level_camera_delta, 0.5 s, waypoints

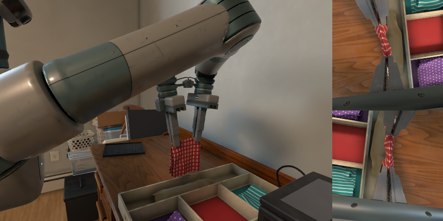R 119 230 689, -11 99 -10, -47 4 88, 5. L 36 232 640, 17 99 1, 47 -7 -88, 5. Base. Camera 423, 0 18 98, 100 -2 0

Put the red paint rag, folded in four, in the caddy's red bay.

R521518459498500499498 L520517460498500499502 B500500500
